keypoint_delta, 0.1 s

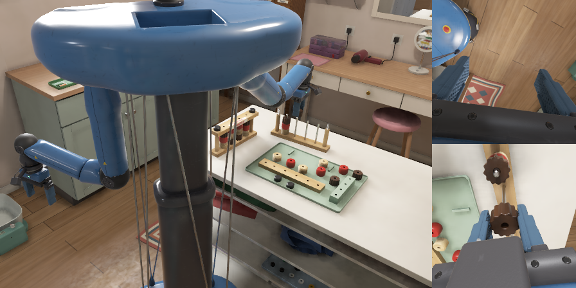R 405 814 1648, 0 100 0, 58 0 81, 39. L -623 904 1103, 0 100 0, -90 0 43, 94. Base. Camera 1768, 1 52 86, 100 -2 0

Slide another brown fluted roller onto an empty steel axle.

R500501500506501509494501492 L500500500 B500500500
